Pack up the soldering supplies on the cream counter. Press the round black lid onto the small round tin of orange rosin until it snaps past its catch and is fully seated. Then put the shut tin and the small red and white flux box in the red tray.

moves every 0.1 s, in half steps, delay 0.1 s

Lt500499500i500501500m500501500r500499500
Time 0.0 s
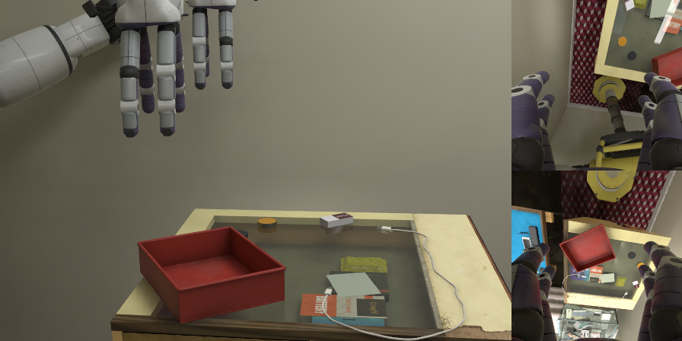C514 R453547544500600500497500600202t530383735i529616735m471616735r471384735e388453445 L472542648500600501503501400202t529617735i529383734m471383734r471617734e403510727

R504500484e508516480 L501508492t500488500i500512500m500512500r500488500e498494499
R508500458e509528456 L503522482t500488500i500512500m500512500r500488500e494484498
R516500429 L506536468t500490500i500511500m500511500r500489500e491474494
R520496413 L509542463t500494500i500511500m500511500r500489500e489466489
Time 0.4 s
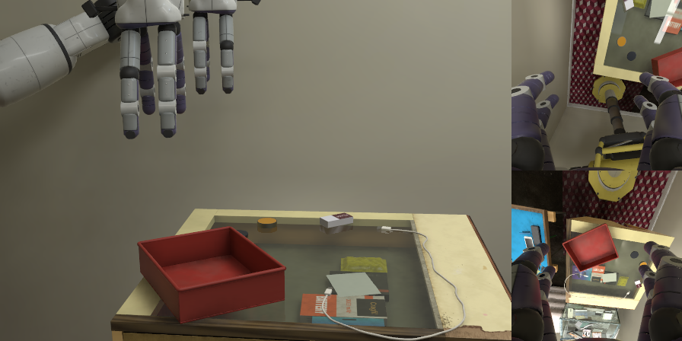C514 R454547538501600500497500600202t530383735i529616735m471616735r471384735e389456441 L473545645500600501503501400184t529605735i529395735m471395735r471605735e403509727

R521498409 L507544462t500495500i500511500m500511500r500489500e486462486
R527502407 L506546464t500495500i500511500m500511500r500489500e484460485
R529504408 L509544463t500493500i500511500m500511500r500489500e493476486
R525502411 L513548462t500492500i500511500m500511500r500489500
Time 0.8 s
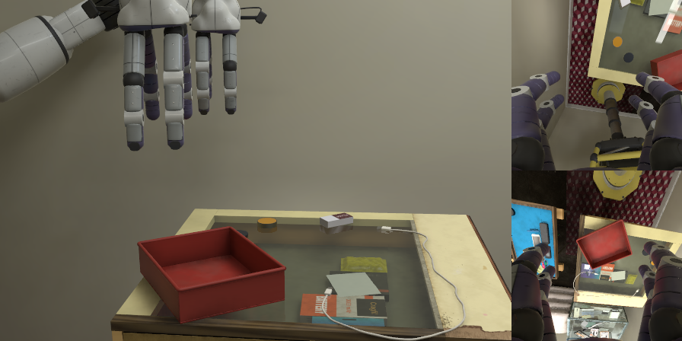C514 R459547518500600502497498600202t530383735i529616735m471616735r471384735e387466425 L474555637499600502503502400163t529597735i529409735m471409735r471591735e401501722

R526502409 L513550462t500492500i500511500m500511500r500489500
R529500406e489536457 L511550461t500491500i500511500m500511500r500489500
R528498404 L509548461t500491500i500512500m500512500r500489500
R524496404 L508548460t500491500i500512500m500512500r500488500
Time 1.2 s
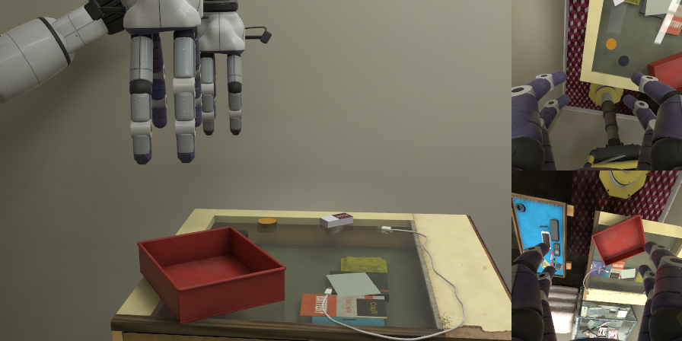C514 R465547498500600502496498600202t530383735i529616735m471616735r471384735e384476413 L477566629499600501503501400137t529586735i529423735m471423735r471577735e404503718

R521496405e487538462 L506548464t500491500i500512500m500512500r500488500
R522500403 L506548464t500490500i500512500m500512500r500488500
R524504402 L506550464t500490500i500512500m500512500r500488500
R526504405e492536471 L507548462t500491500i500512500m500512500r500488500
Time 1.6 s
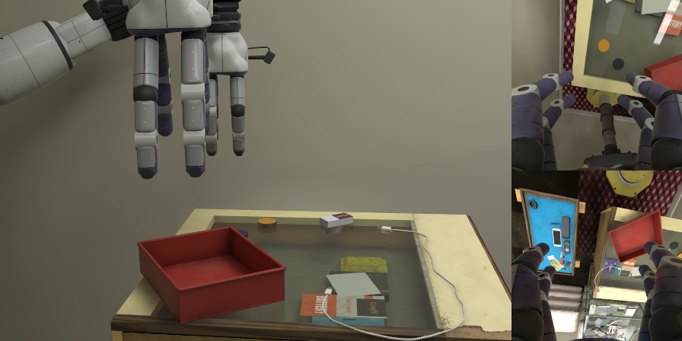C514 R470547477500600502497498600202t530383735i529616735m471616735r471384735e381486403 L479577620500600501503501400109t529573735i529438735m471438735r471562735e408507713

R520500424 L508548464t500489500i500505500m500505500r500495500
R516500444 L508550464t500488500i500505500m500505500r500495500
R510500470 L506550464t500488500
R504498489 L505550467t500499500e513516479
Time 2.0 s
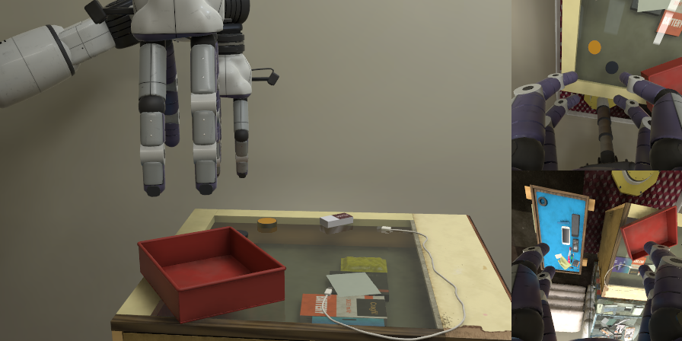C514 R474547462500600502497498600202t530383735i529616735m471616735r471384735e379494397 L480588612499600501503501400086t529558735i529447735m471447735r471553735e412512708

L505550465t500494499i500513498m500513498r500487498
L506552464t500498500i500501500m500501500r500499500
L507552466t500490498i500509498m500509498r500491498
L508552469t500498500i500494501m500494501r500505501
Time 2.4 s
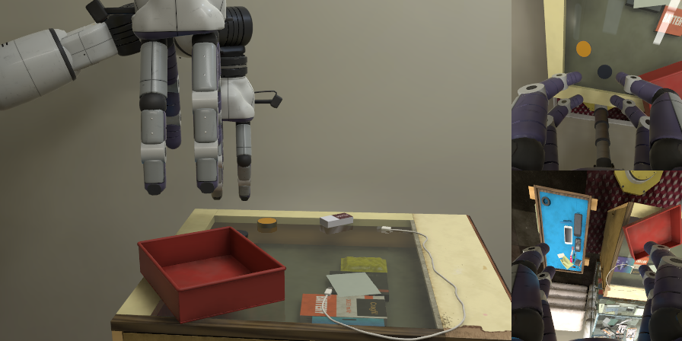C514 R474547461500600500497500600202t530383735i529616735m471616735r471384735e379493397 L481599605499600501503501400073t529553735i529454734m471454734r471547734e415517702

L505546476
L504534484r500506501
L501518492i500498500m500498500
L501506498
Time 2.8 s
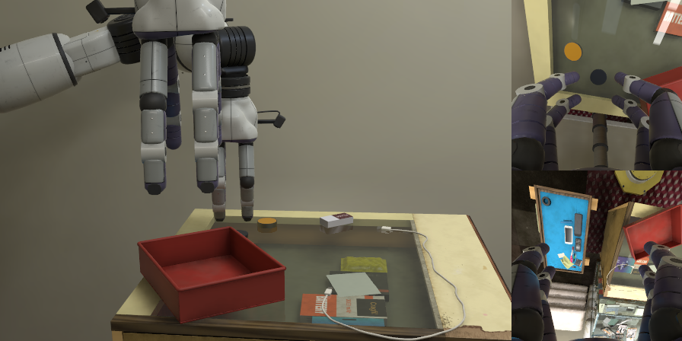C514 R474547461500600500497500600202t530383735i529616735m471616735r471384735e379493397 L483608600499600501503501400075t529551734i529450735m471450735r471550735e418522697

L500500500
hold
L500500500
hold
hold
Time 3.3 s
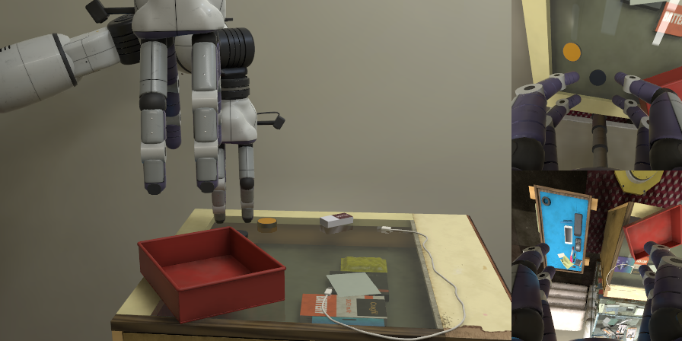C514 R474547461500600500497500600202t530383735i529616735m471616735r471384735e379493397 L483608600500600501503501400076t529551734i529450735m471450735r471550735e418522698

L503524499t500493500i500507500m500507500r500493500
L507548499t500488500i500512500m500512500r500488500
L507558499t500488500i500512500m500512500r500488500
R500500500 L507548499t500488500i500512500m500512500r500488500
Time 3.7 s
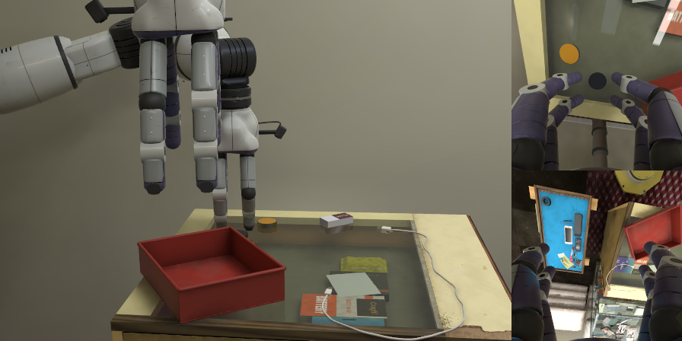C514 R474547461501600500497500600202t530383735i529616735m471616735r471384735e379493397 L484614600500600501503501400058t529541734i529458735m471458735r471542735e419525698

L504534500t500488500i500512500m500512500r500488500
L504522500t500498499i500504499m500504499r500496499
Lt500497500i500504500m500504500r500496500
Lt500497499i500504499m500504499r500496499
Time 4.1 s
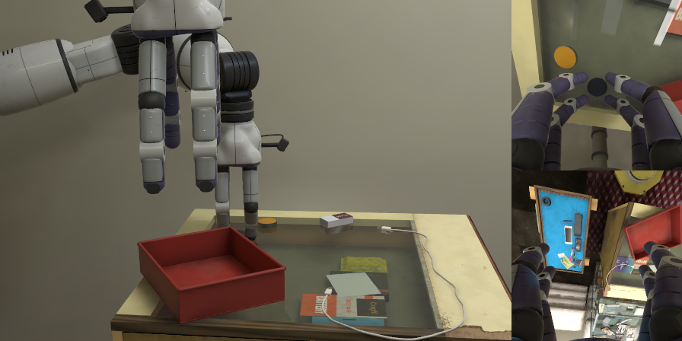C514 R474546461501600500497500600202t530383735i529616735m471616735r471384735e379493397 L484620600500600501503501400037t529531734i529468734m471469734r471531734e420529697

Lt500493499i500509498m500509498r500491498
Lt500491497i500513496m500513496r500487496
Lm500511497
Lt500494499i500507498m500507498r500493498
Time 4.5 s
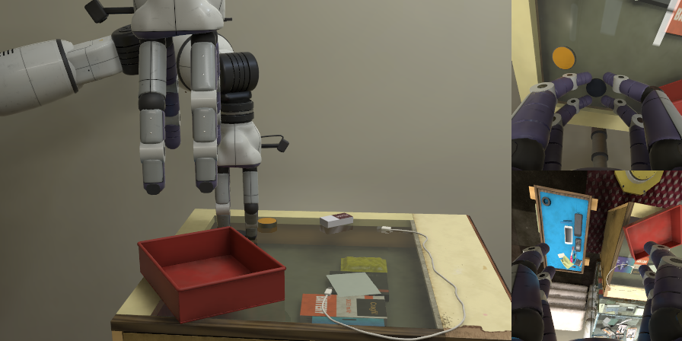C514 R474547461500600500497500600202t530383735i529616735m471616735r471384735e379493397 L485620599500600500503500400018t529523732i529479731m471479731r471521731e420529697

L501506503t500496500m500504499r500496499
Li500503500m500503500r500497500
Lt500496500i500503500m500503500r500497500
hold
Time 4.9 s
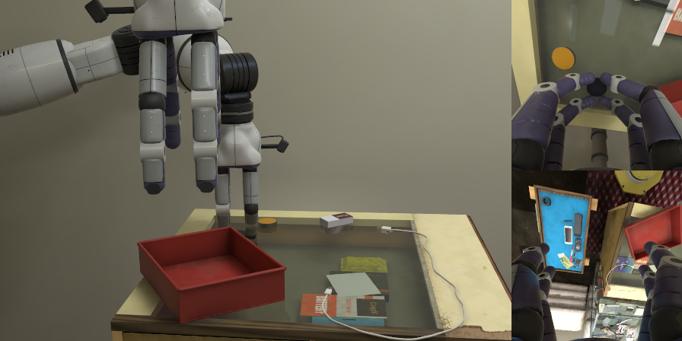C514 R474547461500600500497500600202t530383735i529616735m471616735r471384735e379493397 L485621599501600500502500400010t529519731i529484730m471485730r471516730e420529698

hold
Lt500497500i500504499m500504499r500495499
hold
L500504504t500497500i500505499m500504499r500494499
Lt500497500i500505499m500505499
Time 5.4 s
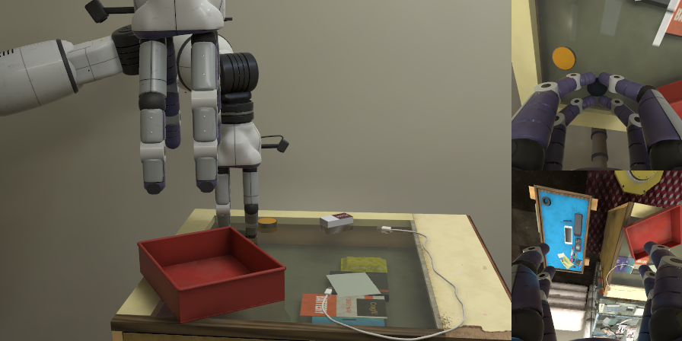C514 R474547461501600500497500600202t530383735i529616735m471616735r471384735e379493397 L485621599500600500503500400005t529515731i529485731m471486731r471516731e420529698

Li500505499r500493498
Lt500497500i500506499m500505499r500492498
L499506502t500497499m500506498
Lt500496499i500507498r500491497
Lm500507498r500490497
Li500507498
Li500508498
Lt500496499
L499506502m500507497
L499494502i500508497r500489496
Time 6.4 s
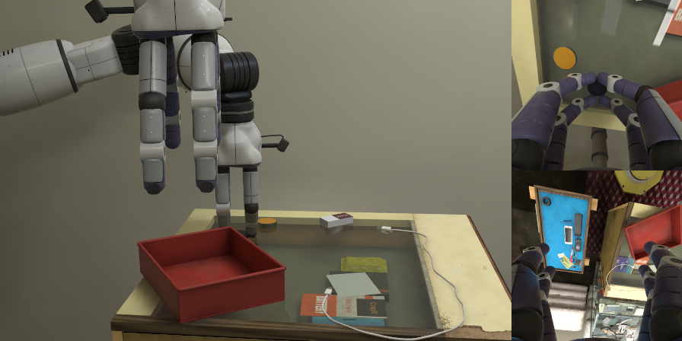C514 R474547461501600500497500600202t530383735i529616735m471616735r471384735e379493397 L485620599500600500503500400001t530513732i529486732m471488732r471516733e420529697

L499480504t499496498m500508497
L502466516i500509497r500488496
L504460534t499496499
L505470556e484480541
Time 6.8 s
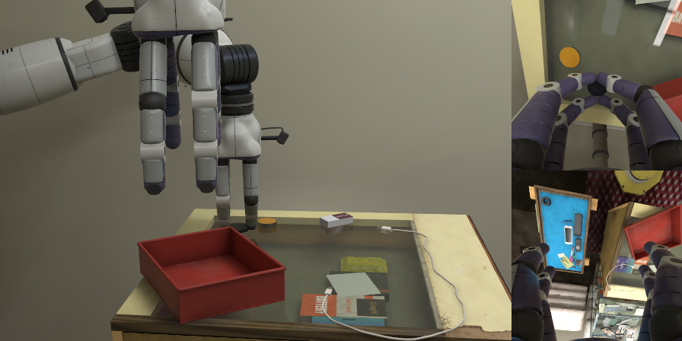C514 R474547461500600500497500600202t530383735i529616735m471616735r471384735e379493397 L485615602500600501503501400000t530511732i529486733m471489732r471516733e419527698

L503484568
L503494557
L503498540
L501500518
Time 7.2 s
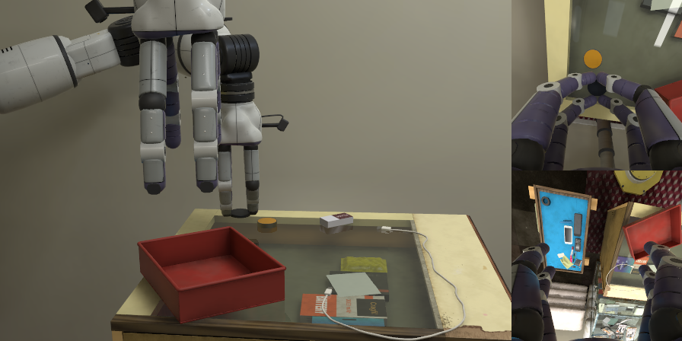C514 R474547461501600500497500600202t530383735i529616735m471616735r471384735e379494397 L486612614501600500503500400000t530511732i529486733m471489732r471516734e416525708

L500500504
hold
hold
hold
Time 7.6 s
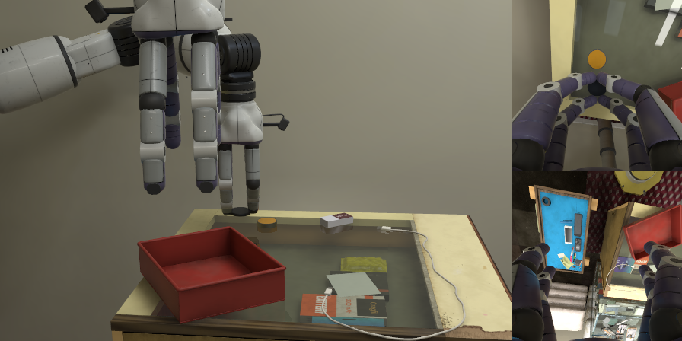C514 R474547461500600500497500600202t530383735i529616735m471616735r471384735e379493397 L486612616500600500503500400000t530511732i529486733m471489732r471516734e416525710

L516502502
L537506504
L557510504
L564512502
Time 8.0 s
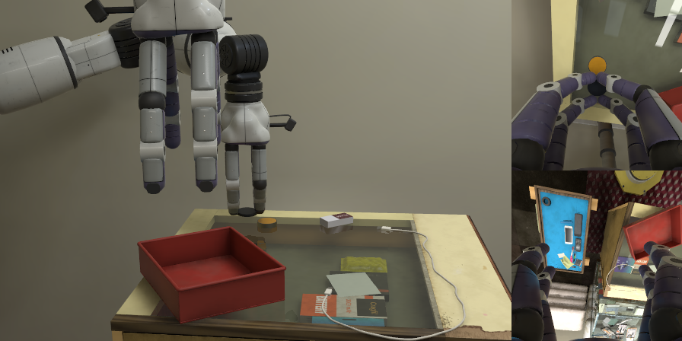C514 R474547461500600500497500600202t530383735i529616735m471616735r471384735e379493398 L491613616499600501503501400000t530511732i529486733m471489732r471516734e417526708

L549514501
L532518502
L514516502
L504512500
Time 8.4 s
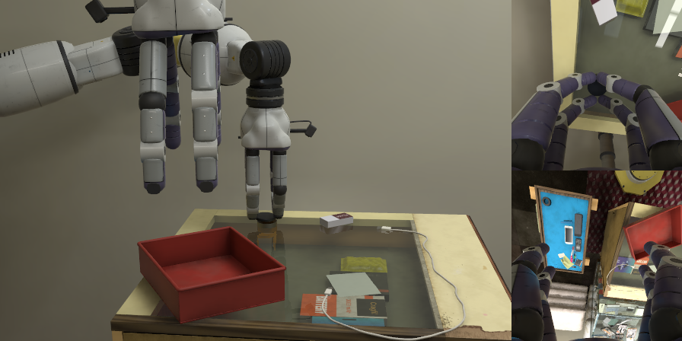C514 R474547461500600500497500600202t530383735i529616735m471616735r471384735e379493398 L500616617498600501503501400000t530511732i529486733m471489732r471516734e420530701

L500512500
L500514500
L502518501t500496498i500510496m500508497r500487495
L501518503
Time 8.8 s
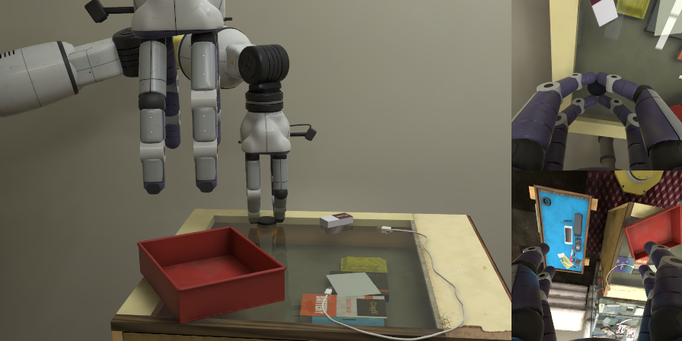C514 R474547461501600500497500600202t530383735i529616735m471616735r471384735e379493397 L501618616500600501503501400000t530511732i529486733m471489732r471516733e420531701

L501524503
L501528503
L501530503
hold
L501528503502500501500
hold
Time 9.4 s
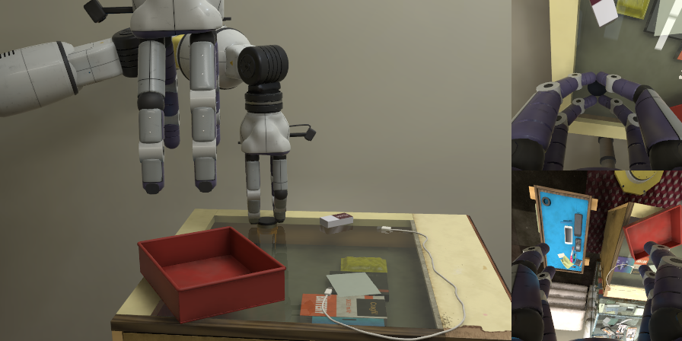C514 R474547461501600500497500600202t530383735i529616735m471616735r471384735e379493397 L501618617500600500503500400000t530510732i529486732m471489732r471516733e420532702

hold
L499518502
L497506503
L497492503
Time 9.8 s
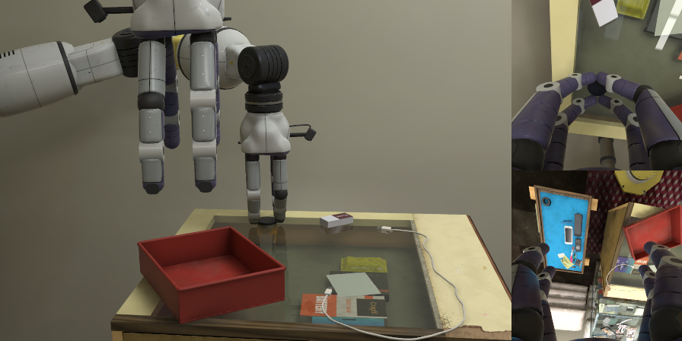C514 R474547461501600500497500600202t530383735i529616735m471616735r471384735e379493397 L501618617500600501503501400000t530510732i529486733m471489732r471516733e420531701

L494478500
L481464493
L465458486e489466511
L452468481
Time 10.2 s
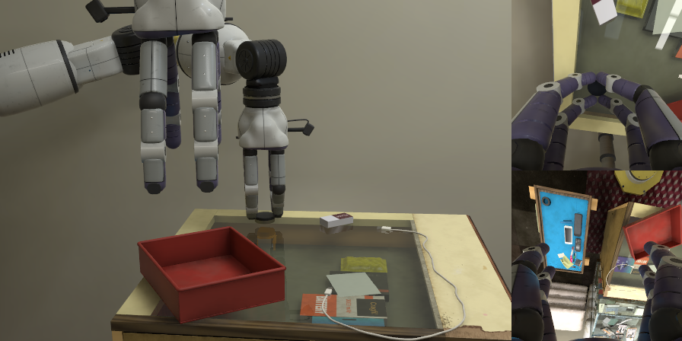C514 R474547461500600500497500600202t530383735i529616735m471616735r471384735e379493398 L499614616500600501503501400000t530510732i529486733m471489732r471516734e419529702

L447480476
L456494480
L471498486
L485500494
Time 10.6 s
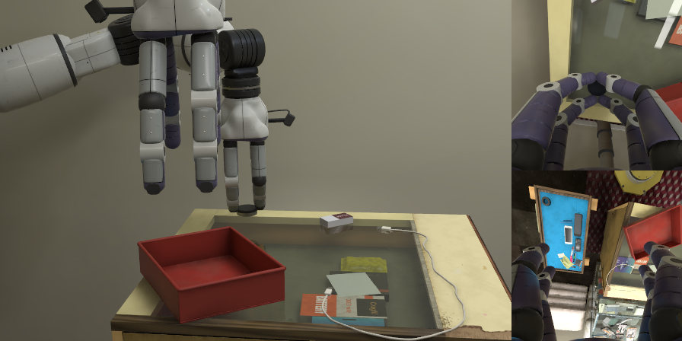C514 R474547461501600500497500600202t530383735i529616735m471616735r471384735e379493397 L489609612502600502503501400000t530510732i529486733m471489732r471516734e417523705

hold
hold
hold
L500500500
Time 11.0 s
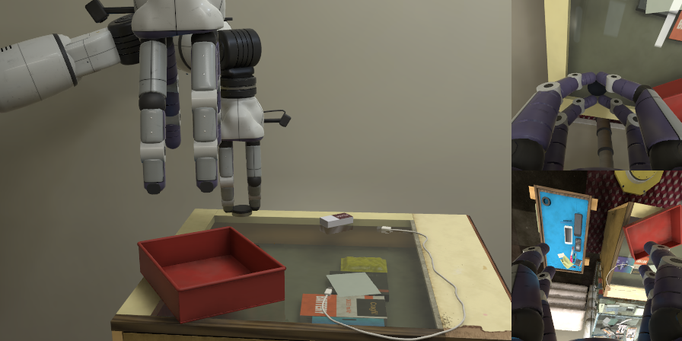C514 R474547461500600500497500600202t530383735i529616735m471616735r471384735e379493397 L487609611500600501503501400000t530510732i529486733m471489732r471516734e417523705

hold
hold
L494486478498514499500
L486472454499528497500
L480460427500540496500
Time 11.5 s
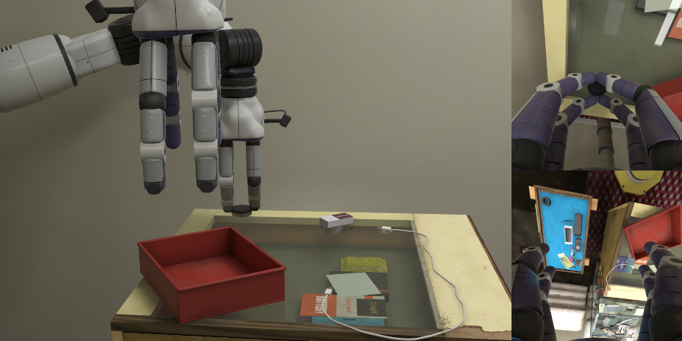C514 R474547461500600500497500600202t530383735i529616735m471616735r471384735e379493397 L486608610500600500499500400000t530510732i529486733m471489732r471516734e417523705

L475456412498548495500
L472462403497552497500
L471472400497552497500
L468484397497552497500e507494436
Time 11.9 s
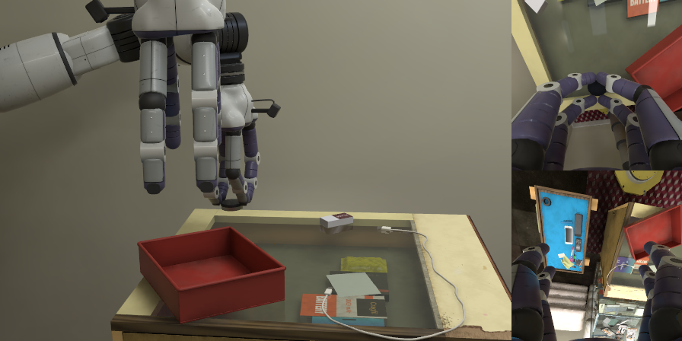C514 R474547461500600500497500600202t530383735i529616735m471616735r471384735e379493397 L481599592503600499465500406000t530510732i529486733m471489732r471516734e419521694

L466494398498550495500
L463498394496550494500
L461502394495550496500
L461506398495552496500
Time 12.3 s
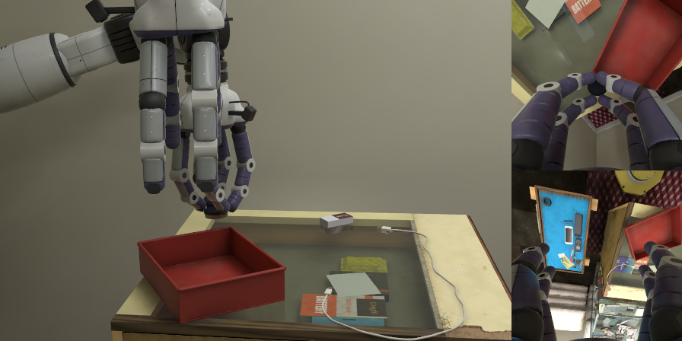C514 R474547461500600500497500600202t530383735i529616735m471616735r471384735e379493398 L474597569505600496431500427000t530510732i529486733m471489732r471516734e420521679

L465516404493548495500
L478550431495534496500
L492582462497516497500
L498584484496506499500
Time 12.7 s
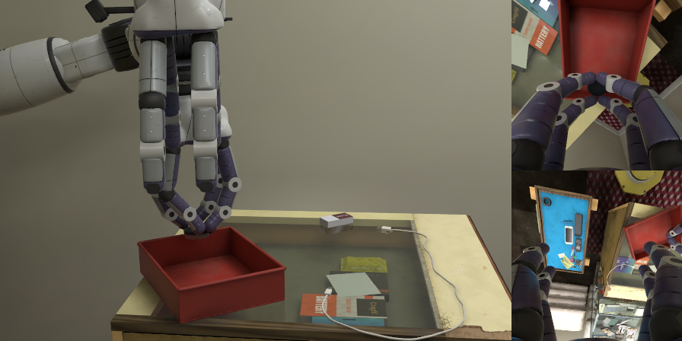C514 R474547461500600500497500600202t530383735i529616735m471616735r471384735e379493398 L467602549505600493411501455000t530510732i529486733m471489732r471516734e422525665

L499564497
L499540504
L502524505
L503510503
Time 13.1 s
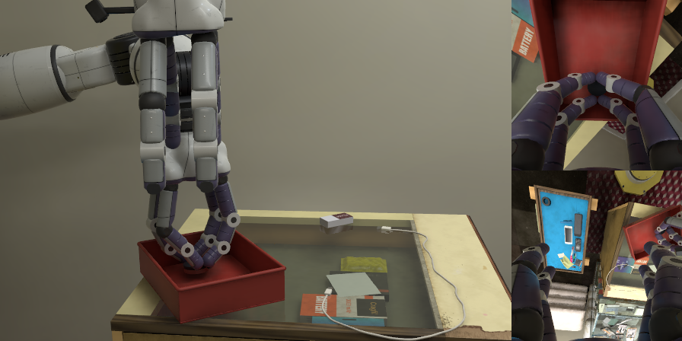C514 R474547461501600500497500600202t530383735i529616735m471616735r471384735e379493397 L467616547505600492409501458000t530510732i529486733m471489732r471516734e423533665

hold
hold
Lt499497499r500488495
Lt499503500i500503498m500501499r500494497
Lt499513502i500491501m500488502r500507500
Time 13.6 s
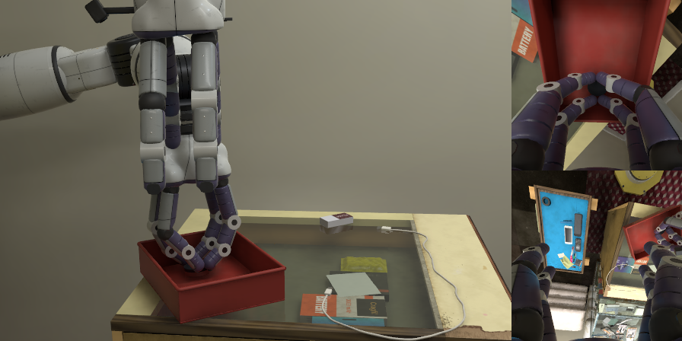C514 R474547461500600500497500600202t530383735i529616735m471616735r471384735e379493397 L467617547505599491410501457000t531510732i529486733m471489732r471516734e423534665

Lt499520503i500483502m500480503r500515501
Lt500518502i500482502m500480503r500517502
Lt500509501i500490501r500510501
Lm500496500
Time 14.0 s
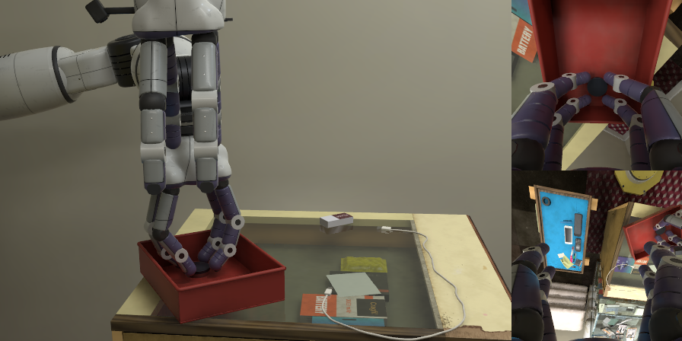C514 R474547461500600500497500600202t530383735i529616735m471616735r471384735e379493397 L467618547505599491410501457032t530529735i529472734m471472735r471528734e424534666

hold
hold
L499500502
hold
L499496502
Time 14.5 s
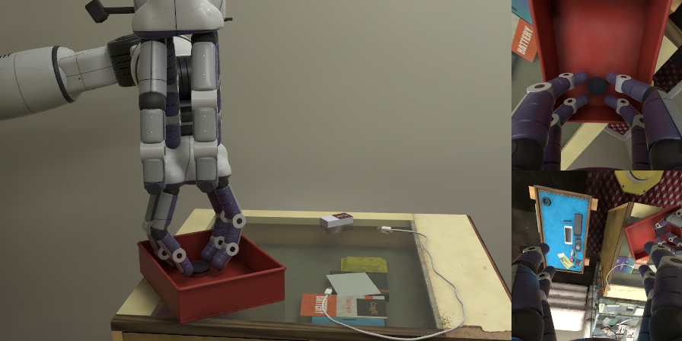C514 R474547461500600500497500600202t530383735i529616735m471616735r471384735e379493397 L467617548505599491410501457038t530532735i529468735m471468735r471532735e424534666

L499490502
L499482502
L500476500
L501474498
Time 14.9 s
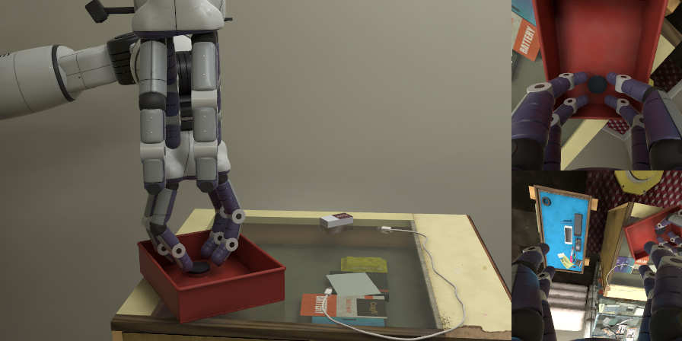C514 R474547461500600500497500600202t530383735i529616735m471616735r471384735e379493397 L467615548506599491410501457038t530532735i529468735m471468735r471532735e423533666

L501478498
L500488500
hold
hold
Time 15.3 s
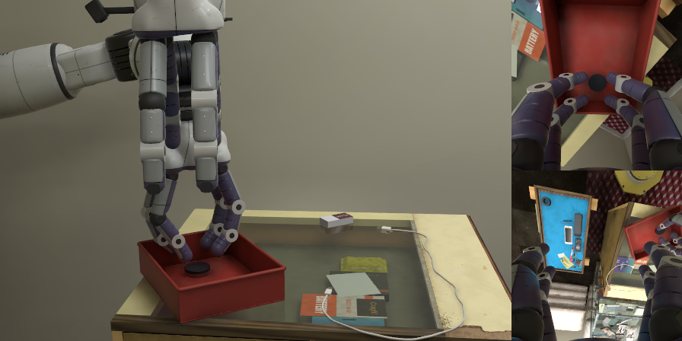C514 R474547461500600500497500600202t530383735i529616735m471616735r471384735e379493397 L467611548505599491410501457038t530532735i529468735m471468735r471532735e423531666

L498480499
L502458501t500505500i500494500m500494500r500506500
L522442520500498500500t500511500i500488500m500488500r500512500
L544444540500494500500m500490500r500510500
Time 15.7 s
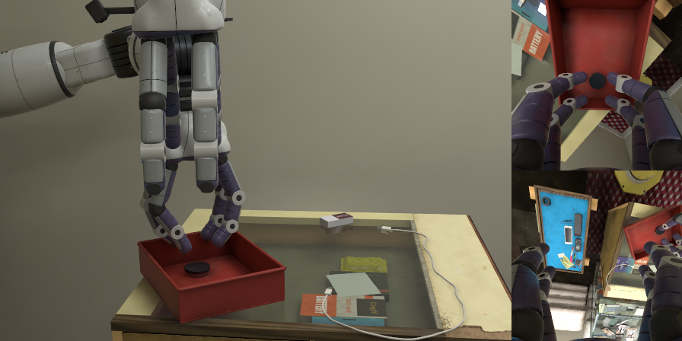C514 R474547461500600500497500600202t530383735i529616735m471616735r471384735e379493397 L468605548506599491410501457045t530535735i529465735m471465735r471535735e422528666

L563468562497478497500
L572492572497458492500
L576502578497448490500e494482553
R500500500 L574500573498448488500
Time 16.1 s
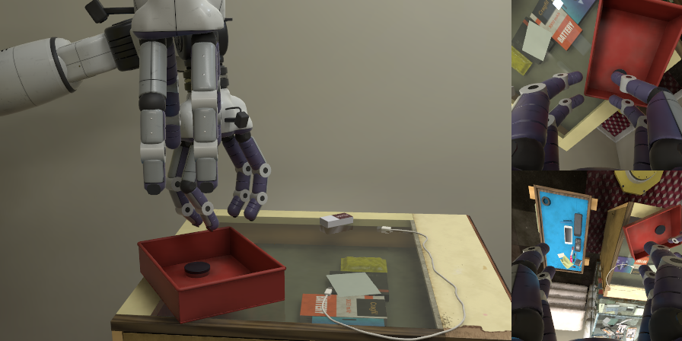C514 R474547461501600500497500600202t530383735i529616735m471616735r471384735e379493397 L481599562511599491421503438061t530543735i529457735m471457735r471543735e421525673

L576500574496450488500
L578504575496450488500
L578510575496448488500
L577512572498448488500
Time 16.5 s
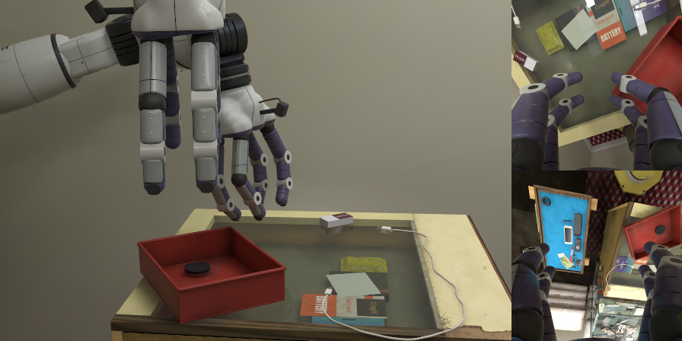C514 R474547461501600500497500600202t530383735i529616735m471616735r471384735e379493397 L498600578521598495451506413061t530543735i529457735m471457735r471543735e420522682

L576510569499450487500
L576506569499450487500
L576506574499448487500
L577508576499448487500
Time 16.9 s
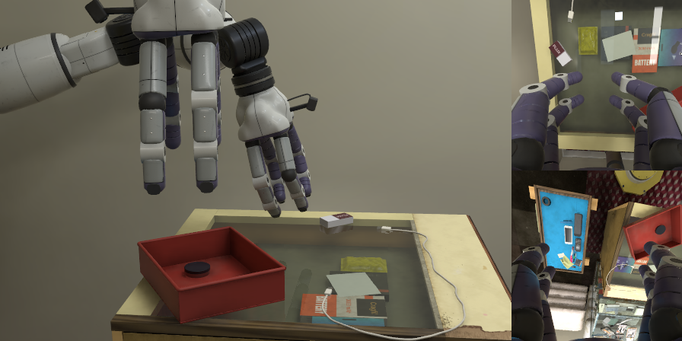C514 R474547461501600500497500600202t530383735i529616735m471616735r471384735e379493397 L515601593529596503489506401061t530543735i529457735m471457735r471543735e420522685

L576512574499450487500
L575512571499450487500
L569510560499456487500
L560508550498460488500
